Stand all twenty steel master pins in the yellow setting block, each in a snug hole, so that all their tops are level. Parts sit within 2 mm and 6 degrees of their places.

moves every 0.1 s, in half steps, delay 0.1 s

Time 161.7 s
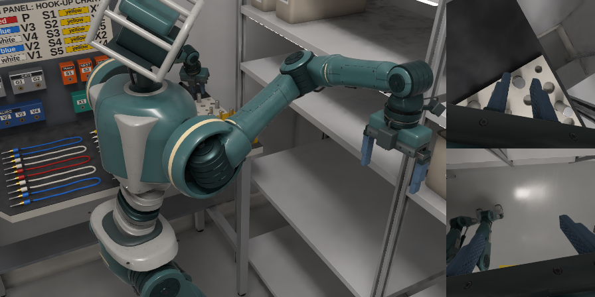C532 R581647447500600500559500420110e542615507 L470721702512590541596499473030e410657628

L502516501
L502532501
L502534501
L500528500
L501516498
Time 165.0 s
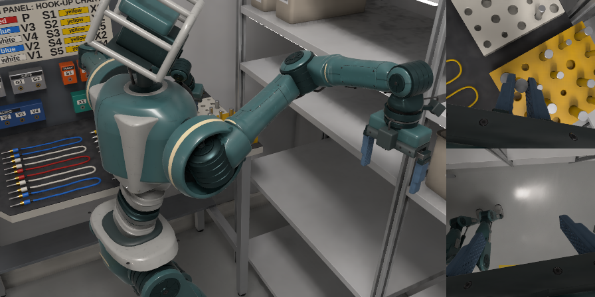C532 R581647447500600500559500420110e542615507 L467709634512590542596499473017e386649622

L497546466
L501532488e511502505
L501516498
L502504501
hold
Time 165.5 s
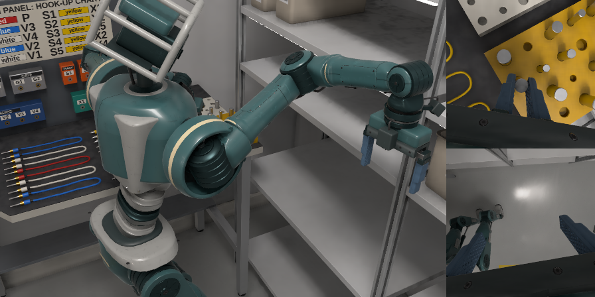C532 R581647447500600500559500420110e542615507 L467717628512590541596500473017e389651623

hold
L500502500
L500504500
L500506500
L500508500
L500510500
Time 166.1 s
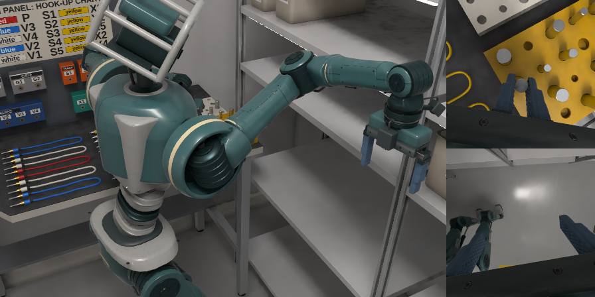C532 R581647447500600500559500420110e542615507 L467719628512590541596500473017e389652623

L501512498
L501516498
L500520500500500500514
L500514500500500500512
L500504500
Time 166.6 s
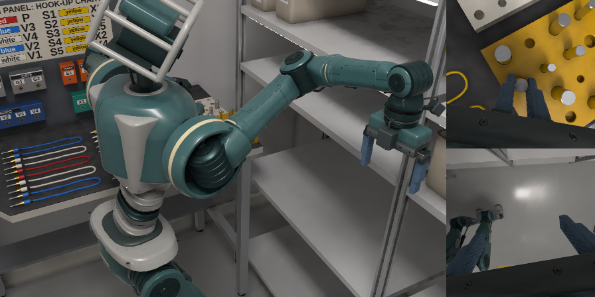C532 R581647447500600500559500420110e542615507 L467723628512590541596500473022e390653623

hold
hold
hold
L500484500
L501462502
L507436512
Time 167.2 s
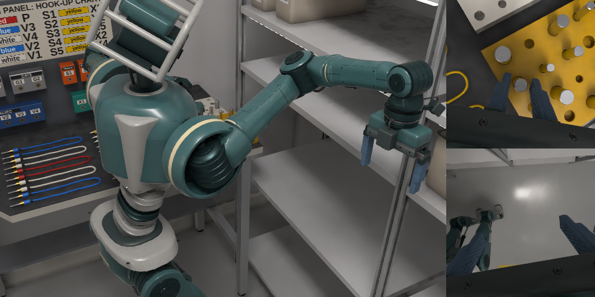C532 R581647447500600500559500420110e542615507 L467721628512590541596500473029e390653623

L513422529500500500497
L521444558500500500507
L530480584
L537512594
L537532594
